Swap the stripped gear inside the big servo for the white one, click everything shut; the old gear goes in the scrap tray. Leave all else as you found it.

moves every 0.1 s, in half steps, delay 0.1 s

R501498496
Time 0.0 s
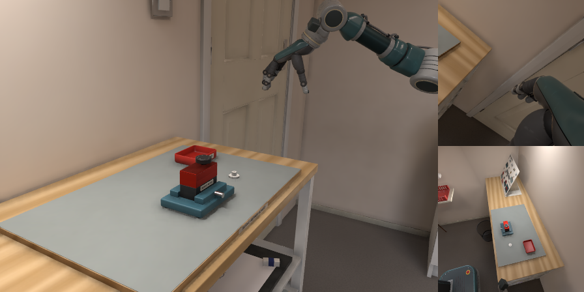C517 R548534509500600500412500547096t515488623i521606624m504606625r487607622l472604602e645520499

B502504500
B506513500
B512526500
B517539500
B521548500
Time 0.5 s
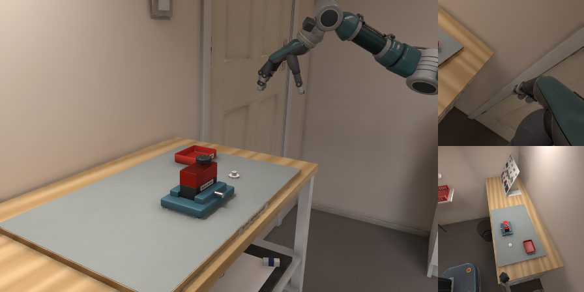C517 R542534505500600500412500547096t515488623i521606624m504606625r487607622l472604602e640520495

B524554500
B525556500
R504500501 B524555500
B522550500
B519542499
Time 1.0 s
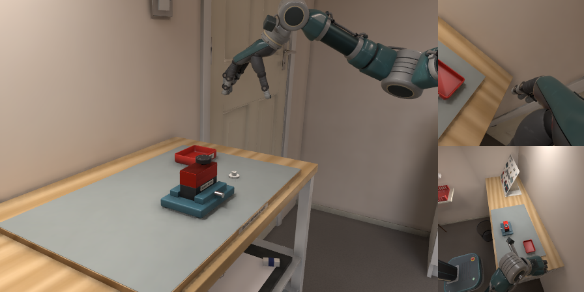C517 R516534484500600500412500547096t515488623i521606624m504606625r487607622l472604602e616520476

B514531499
B509519500
hold
hold
hold
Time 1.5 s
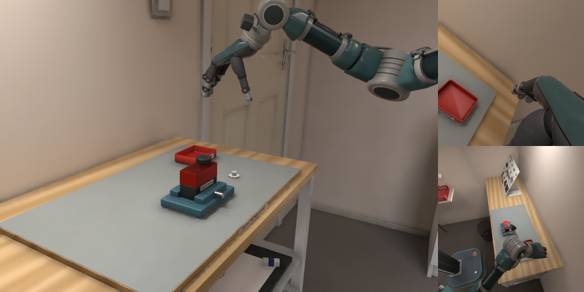C517 R506534476500600500412500547096t515488623i521606624m504606625r487607622l472604602e603520466

hold
hold
hold
hold
hold
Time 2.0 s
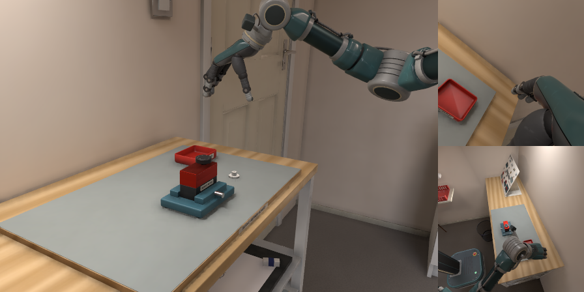C517 R506534477500600500412500547096t515488623i521606624m504606625r487607622l472604602e603520466

hold
hold
Ri501500500r500489501l500498501
Ri502500500m501500500r500458494l502476507
Ri502500500m502500500r502437467l506446496
Rr503452448l507440467
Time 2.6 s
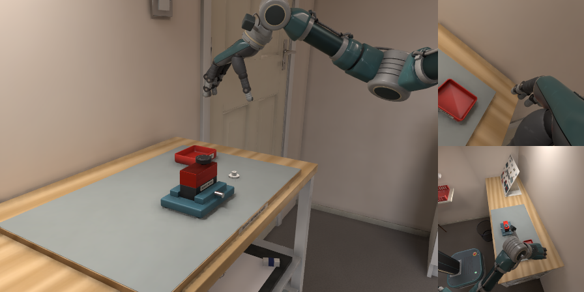C517 R506534477500600500412500547096t515488623i522605624m504606625r487588622l472596606e603520466

Rl505464455
Rl501491467
Rl500501486
Ri500498501r500500495l500501495
R498498482t500506501i500491501m500494500l500501497
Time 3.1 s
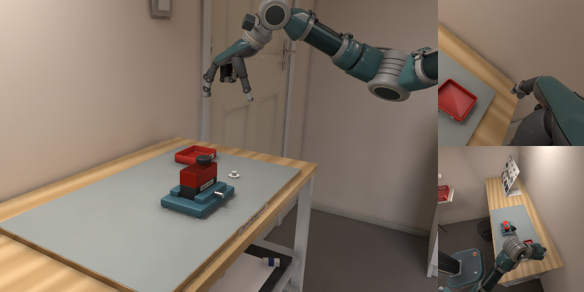C517 R506534477500600500412500547096t515488623i523606624m506606625r490540570l479538563e603520466

R496498460t500511501i500486501m500488500
R490498434t500511501i501488500m500488500
R487498414500502500500t500512500i501490500m500488500
R486498401t500512500i500489500m500488500
R485496396t500512500i500489500m500488500
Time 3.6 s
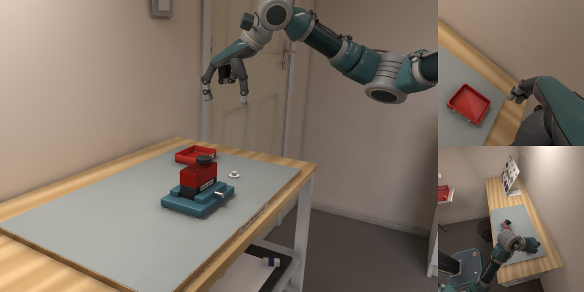C517 R504534464500600500412500547074t515501624i524589626m506592625r490540566l478539560e600522464

R484496394500502500500t500512500i500495500m501489500
R484496394t500512499i500495499m500495499r500501499l501500499
R486498394t500499500i500497500m500498500r500501500l501500500
R485498396t500501500m500498500
R485500396501502498500t501513498i499493499m500492499r500500499l500500499e442500466
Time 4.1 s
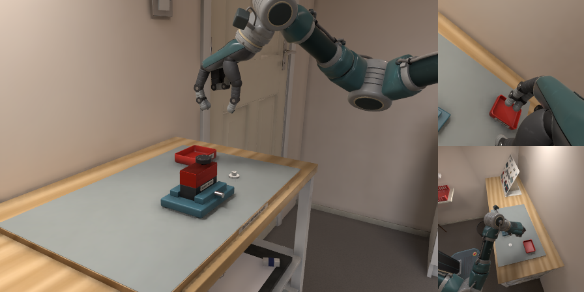C517 R500534436499600500413499549045t515518624i524577625m506578625r490540566l479539559e587525457

R485500396t500502500i500499500m500499500r500499500l500499500
R486506405500500500500i500502500l500500501
R491520422r500500501l500500501
R494526447
R497526473
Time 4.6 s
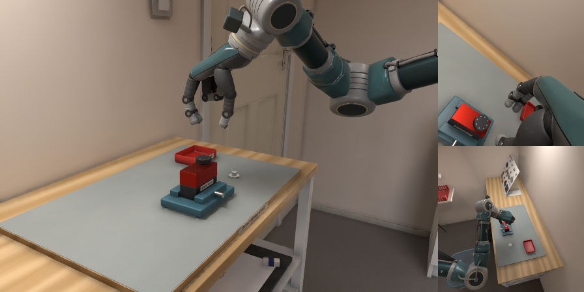C517 R496536411500600500413500549043t515518624i524576625m506576625r490540566l479539560e573527447

R500516489
R501506496
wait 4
R501498496
hold
hold
R501502498
R496518499
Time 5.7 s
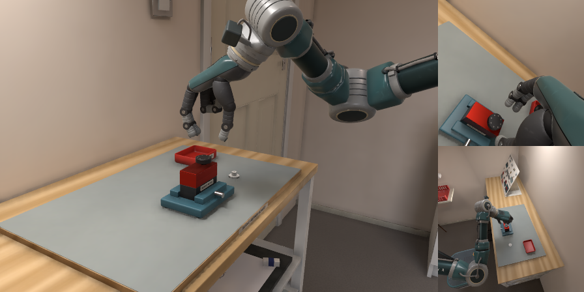C517 R496539408500600500413500549044t515518624i524577625m506577625r490540566l479539560e572529445

R493534502500502500500
R490544503
R492546504500504500500
R496538499
R499522497
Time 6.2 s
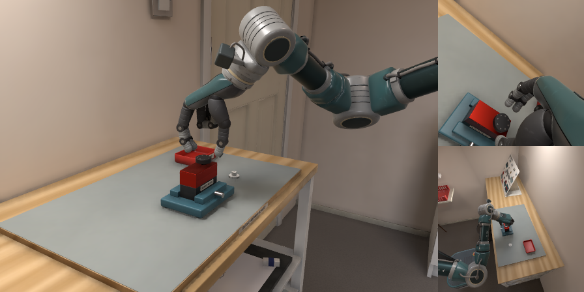C517 R494548409500600500414500551044t515518624i524577625m506577625r490540566l479539560e575533444

R501510498
hold
hold
hold
Rt500506500i500495500m500495500
hold
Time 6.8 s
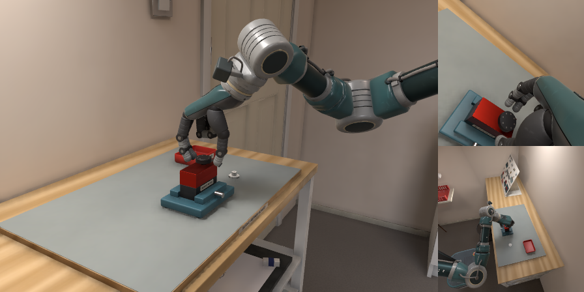C517 R494552409500600500414500551044t515518624i524576625m506576625r490540566l479539560e576535444

Rt500505500i500495500m500495500
Rt500504500i500495500m500495500
Rt500504500i500496500m500495500
Rt500504500i500495500m500495500
Rt500504500i500495500m500495500
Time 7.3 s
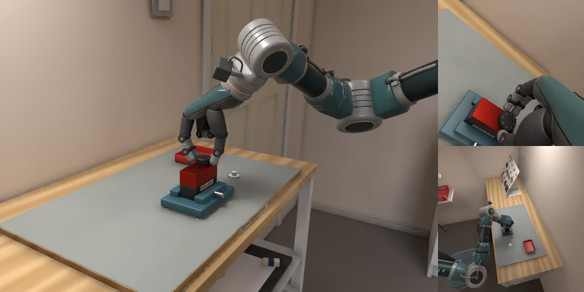C517 R494552409500600500414500551027t515526624i524568625m506568625r490540566l479539560e576535444

Rt500499500i500495500m501500500
Rt500507498i500498499m500498499r500500499l500500499
Rt502519495i499494498m500493497r500500497l500500498
Rt503527491i498490496m499488495l501500497
Rt502520494i498491497m499490496r500500497
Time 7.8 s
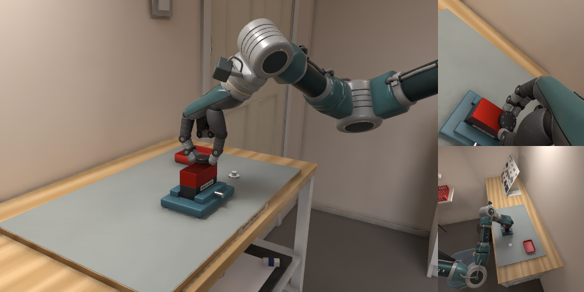C517 R494552409500600500414500551023t515528624i524566625m506566625r490540564l479539558e576535444

R501498498i499490497m499489496r500500497l501501497
Rr500500497
Rr500500497l500500498
Rt502520494r500500497l500500498
hold
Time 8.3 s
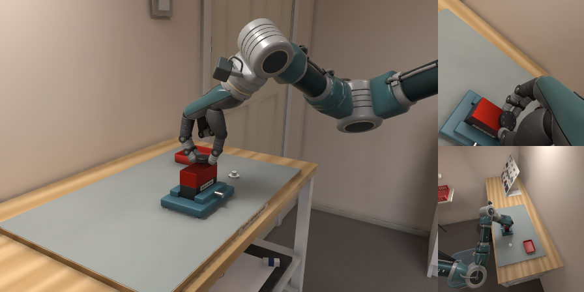C517 R494552409500600500414500551022t515529624i524565625m505566625r491540560l479540554e576535444

Rt502521493i498490497r499501498l500501498
hold
R501494496t502522493i498489497m500489496r500501498l500501498
R501490498m500488496r500501499
R501488498t502523492r500501499l500501499
R501488496i497488496m500488495r500502499
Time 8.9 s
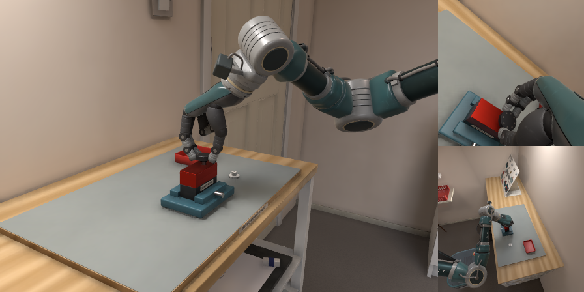C517 R494550409500600500414500551022t515529624i524565625m505565625r490541557l478541551e575534444

R501486496t502525491i497487496m500487495
R501482498t503528489i497486495m500486493
R501484498m500486494r499501500
R498484495e490486503
R480486484
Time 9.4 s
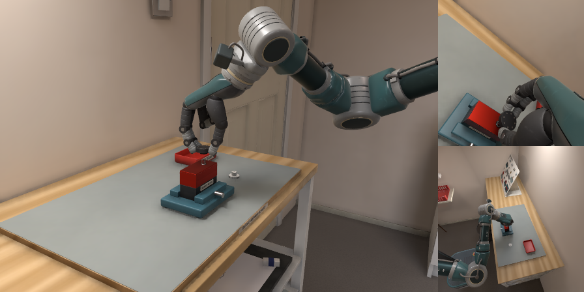C517 R494547409500600500414500551021t515529624i523565625m505565625r490543556l478542551e574533444

R459488472
R437496457
R423506450e441472452
R421522449502500501500e448468457
R426540453e456482452
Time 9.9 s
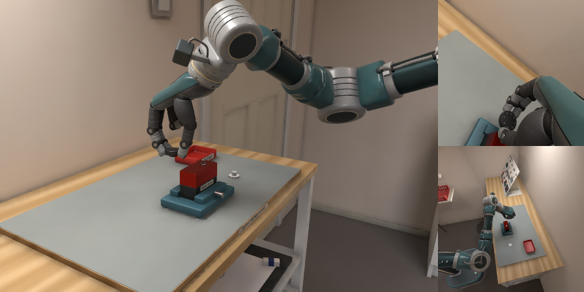C517 R479546400501600500414501551021t515529624i523565625m505565625r490543556l478542551e563528436

R442564461
R457578471
R477578483
R491564490t502527490
R499546497
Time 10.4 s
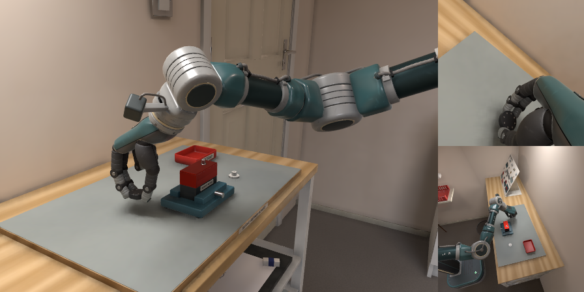C517 R466564392501600500414501551021t515529624i523565625m505565625r490543556l478542551e556529425

R503528499
R503512499
hold
R501500498
hold
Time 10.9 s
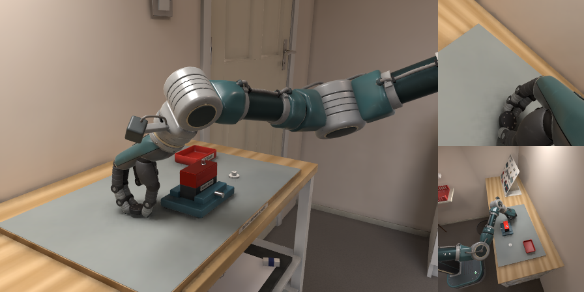C517 R466569392500600500414500551021t515529624i523565625m505565625r490543556l478542551e558533424

Rt501521493i499489497m501489496
Rt500507498i500496499m500496499
Rt500499500i500501500m499500500
Rt500499500i499502500m499501500
Rt500499500i499502500m500502500
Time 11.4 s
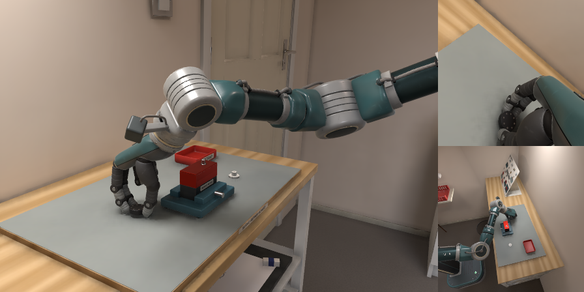C517 R466569392500600500414500551024t515527624i524566625m505566625r490543556l478542551e558533424

Rt500498500i500502500m500503500
Rt500494500i500506500m500506500r500499501l500499501
Rt500487500i500511500m501513500r500500503
Rt501484500i500511500m501512500r500499504l501498505
Rt500491500m502510500r500499503l501499503
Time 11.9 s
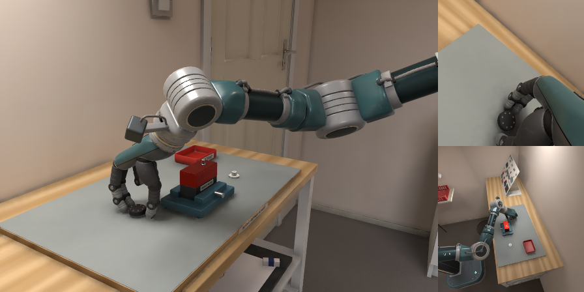C517 R466569392500600500414500551044t515517624i523576625m505576625r490543558l478541552e558533424

Rt500498500i500502500m501506500r500497504l501498503
Rt500502500m501504500r500498504l501498503
Rr500499505
R501494498r500500502
R501488498m501500500r500500502l500501501
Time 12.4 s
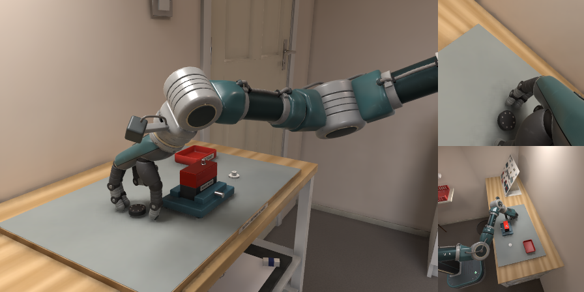C517 R466569392500600500414500551054t515513624i523580625m507583625r490540565l479538558e558533424

R501482498m500498500
R503474499m499497500l500501501
R504458500m499497500e492478510
R508442501l500500501
R524430511
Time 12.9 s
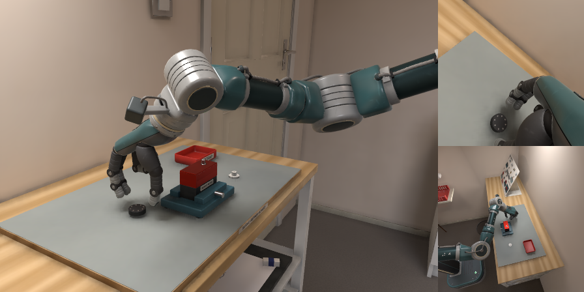C517 R467561392500600500414500551052t515513624i523580625m506581625r490540566l479539559e557530425

R542428520
R562444530
R575466539
R583488542e556510562
R579506540
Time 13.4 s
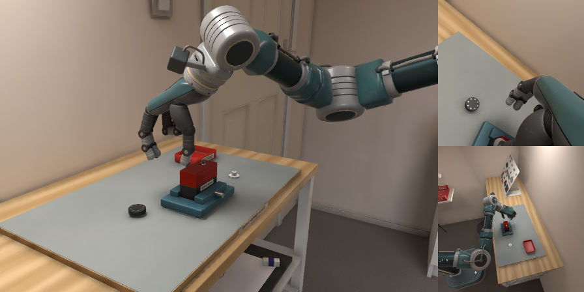C517 R481547400499600500414499551052t515513624i523580625m506580625r490540566l478539559e562527436

R558528528
R531540514
R512538502
R504526500
R503514499
